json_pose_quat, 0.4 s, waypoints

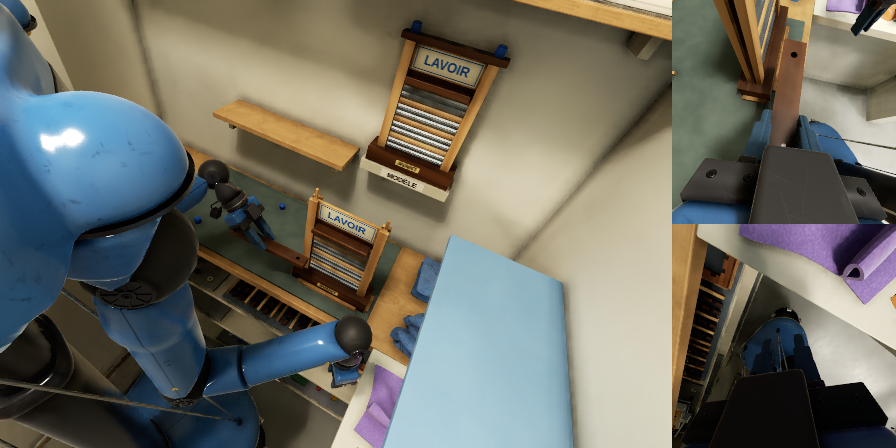R 320 -385 901, 0 0 -100, -58 -82 0, 26. L 398 -16 1022, 22 -62 -75, -95 -31 -2, 33. Base. Camera 39 -481 1696, 59 40 -70, 67 -73 15
{"right": {"position": [0.320, -0.385, 0.901], "rotation": [0.001, -0.953, 0.302, 0.002], "gripper": 0.026}, "left": {"position": [0.398, -0.016, 1.022], "rotation": [0.199, 0.753, -0.554, 0.292], "gripper": 0.033}, "base": [0.000, 0.000, 0.000]}

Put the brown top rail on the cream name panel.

{"right": {"position": [0.320, -0.385, 0.902]}, "left": {"position": [0.422, -0.127, 1.140], "rotation": [0.196, 0.755, -0.554, 0.291], "gripper": 0.001}}
